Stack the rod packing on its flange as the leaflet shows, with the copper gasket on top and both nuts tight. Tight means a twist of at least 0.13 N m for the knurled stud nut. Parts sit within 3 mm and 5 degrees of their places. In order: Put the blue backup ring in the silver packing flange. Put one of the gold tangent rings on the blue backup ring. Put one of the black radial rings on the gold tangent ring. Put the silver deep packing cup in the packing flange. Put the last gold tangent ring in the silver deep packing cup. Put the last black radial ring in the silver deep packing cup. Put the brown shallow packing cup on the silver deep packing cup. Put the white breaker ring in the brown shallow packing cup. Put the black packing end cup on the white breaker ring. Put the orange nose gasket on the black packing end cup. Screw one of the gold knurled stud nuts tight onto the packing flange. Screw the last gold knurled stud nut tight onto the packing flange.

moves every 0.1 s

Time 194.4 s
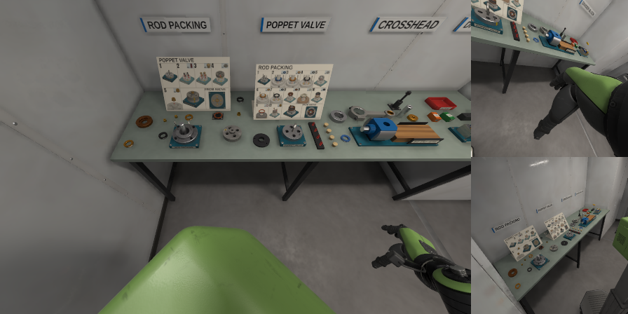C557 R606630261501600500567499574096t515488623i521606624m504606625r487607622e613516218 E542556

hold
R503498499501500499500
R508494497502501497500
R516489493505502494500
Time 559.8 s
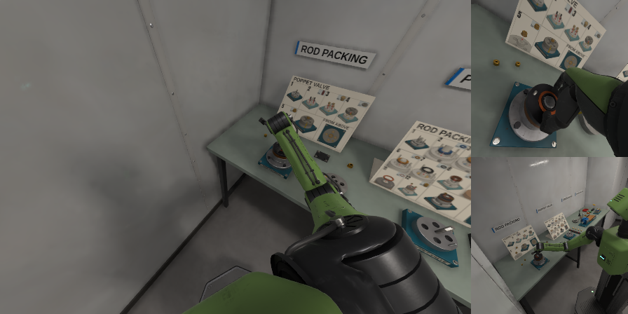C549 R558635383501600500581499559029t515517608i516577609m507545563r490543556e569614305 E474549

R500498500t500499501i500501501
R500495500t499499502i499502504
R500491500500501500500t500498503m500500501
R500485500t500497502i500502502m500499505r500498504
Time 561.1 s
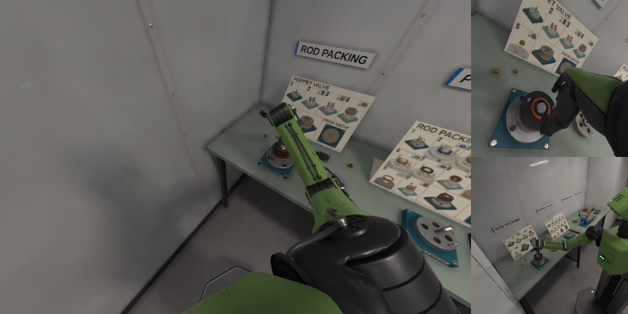C549 R558625383503600501580497560036t515512612i515581612m507543574r490540566e569611308 E474549

B522499468
R500501502 B534498449
R501502503 B542498436
B547497430
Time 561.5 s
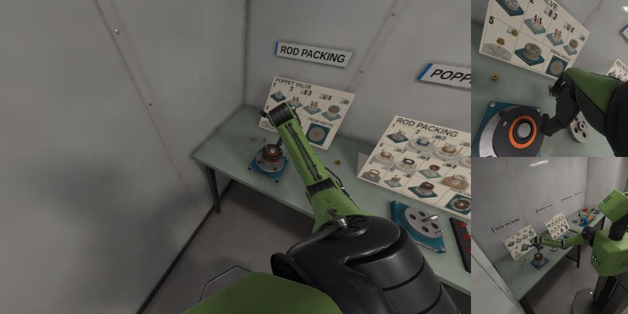C549 R558625383503600501580497560036t515512612i515581612m507543574r490540566e568611307 E474549

B549497427
B547497430
B540497440
B531498452
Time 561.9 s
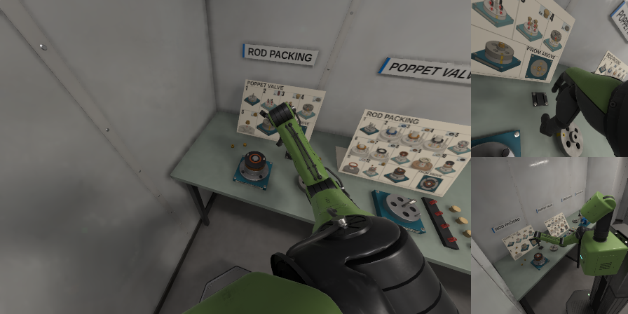C549 R558625383503600501580497560036t515512612i515581612m507543574r490540566e570611307 E474549

B520499471
R500498497
R498499498501499500500
hold
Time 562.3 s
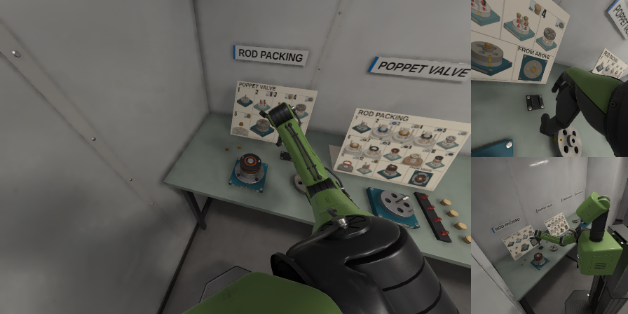C549 R558625383503600502579497561036t515512612i515581612m507543575r490540566e569611308 E474549

hold
hold
R496499504499496500500t500501498i500499497
R489499507499491500500t502510495i502491495
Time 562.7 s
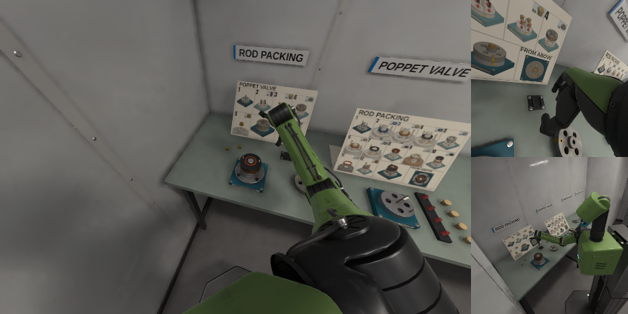C549 R557625384503600501577497564034t515513611i515580611m507543575r490540566e569611308 E474549

R475507514498484501500t502512495i502489496
R462517522496478502500t500501500i500499500m500500499
R453522527496474502500t500508497i501493497m500500497r500500498
R448524529497473502500t500502499i500497499m499500500r500501500
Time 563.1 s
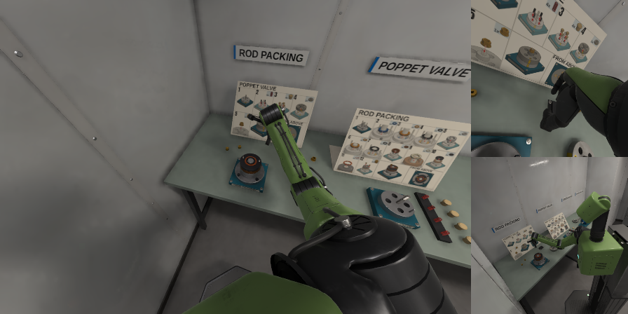C549 R541632392501600496554503584019t516523607i517570607m506543573r490540565e558613310 E474549

R445523526498474502500m500500501r500500501
R443521523499474502500t501499500r500500501
R441520520501475502500t501505498i501494498m500500499r500500499
R440520517502476501500t500501500i500500501m500501500r499500500
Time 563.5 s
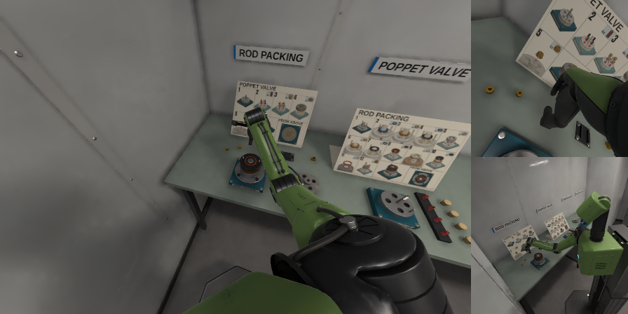C549 R518641401500600495520505598014t517526605i517567606m506543573r490540565e542614313 E474549

R439519513503476501500i500501501m500500501r500500501
R439519510503477501500m500500501r500500501
R443518506504480501500
R451516503504483501500
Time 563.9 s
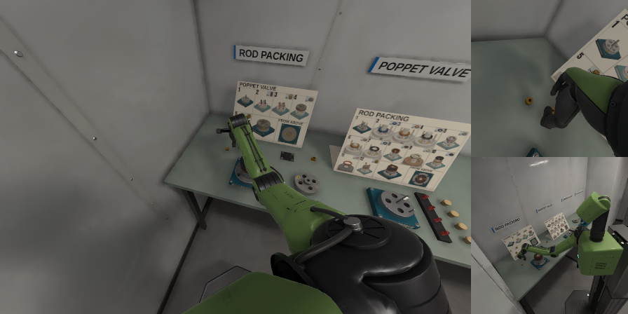C549 R494648405501600499490501599017t517524606i517569608m506543574r490540566e528613314 E474549

R465513501503488500500
R480510501502493500500
R492506500
hold
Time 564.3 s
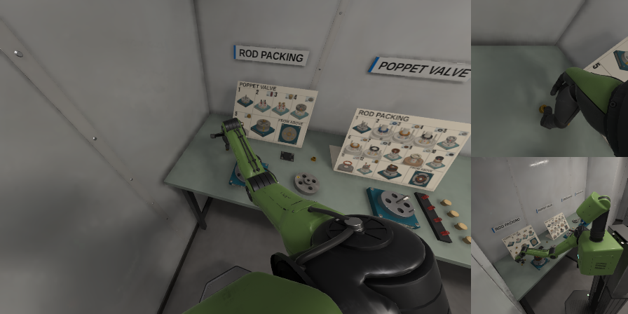C549 R487651405501600501481499598017t517524606i517569608m506543574r490540566e522612314 E474549

hold
R499500500
hold
R500500500
R502503499
R503508498
